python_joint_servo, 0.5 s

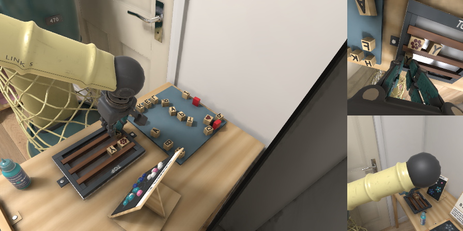R joints 118 34 48 107 -53 -70 -123, 643 -131 52, -33 3 -94, -9 -100 0, 17. Torso joints 555. Camera 1003 -379 536, -37 60 -71, 79 61 10
arm.servo_j([2.066, 0.587, 0.842, 1.862, -0.930, -1.228, -2.144])
arm.gripper.move(0.017)
torso.move(0.555)

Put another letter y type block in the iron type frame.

arm.servo_j([2.060, 0.580, 0.842, 1.857, -0.927, -1.228, -2.143])
arm.gripper.move(0.032)
